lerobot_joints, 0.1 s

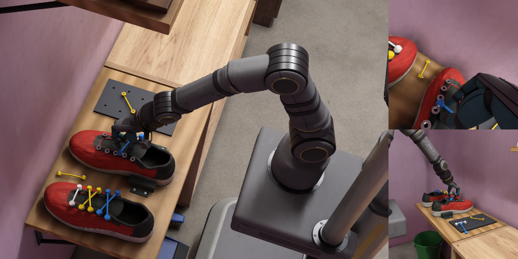R joints -16 19 -6 120 -13 9 39, 494 93 92, -7 19 -98, 98 -19 -10, 7, tips 12 25 104, 13 53 106, 6 37 62. Torso joints 458. Base. Camera 217 901 1515, 7 -54 -84, -95 -30 11
{"j1.pos": -16.3, "j2.pos": 18.9, "j3.pos": -5.9, "j4.pos": 120.0, "j5.pos": -13.4, "j6.pos": 9.4, "j7.pos": 38.8, "grip.pos": 9, "thumb_x.pos": 12.4, "thumb_y.pos": 25.1, "thumb_z.pos": 104.5, "index_x.pos": 12.9, "index_y.pos": 53.0, "index_z.pos": 105.6, "middle_x.pos": 5.7, "middle_y.pos": 36.8, "middle_z.pos": 62.1, "t1.pos": 458.1, "forward.pos": 0.0, "left.pos": 0.0, "turn_left.pos": 0.0}

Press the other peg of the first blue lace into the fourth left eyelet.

{"j1.pos": -16.0, "j2.pos": 18.9, "j3.pos": -5.6, "j4.pos": 120.0, "j5.pos": -13.2, "j6.pos": 9.4, "j7.pos": 38.7, "grip.pos": 9, "thumb_x.pos": 12.5, "thumb_y.pos": 24.5, "thumb_z.pos": 104.3, "index_x.pos": 12.9, "index_y.pos": 52.9, "index_z.pos": 105.6, "middle_x.pos": 5.6, "middle_y.pos": 36.7, "middle_z.pos": 61.8, "t1.pos": 458.1, "forward.pos": -0.2, "left.pos": 0.0, "turn_left.pos": 0.0}
